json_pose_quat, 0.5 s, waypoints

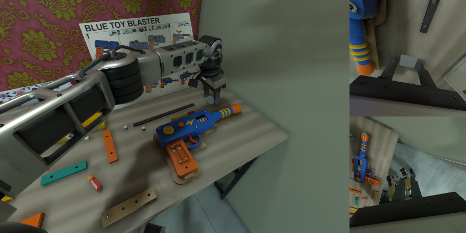R 322 -269 287, 0 0 -100, -26 -97 0, 15. L 613 -32 22, 17 -20 -97, 78 63 0, 53. Base. Head 12 45. Camera 120 17 379, 69 15 -71, 21 -98 0
{"right": {"position": [0.322, -0.269, 0.287], "rotation": [0.000, 0.991, -0.132, 0.000], "gripper": 0.015}, "left": {"position": [0.613, -0.032, 0.022], "rotation": [0.119, 0.427, 0.895, -0.055], "gripper": 0.053}, "base": [0.000, 0.000, 0.000], "head": [0.211, 0.785]}

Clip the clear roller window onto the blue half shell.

{"left": {"position": [0.613, -0.032, 0.021], "rotation": [0.120, 0.423, 0.896, -0.055], "gripper": 0.044}}
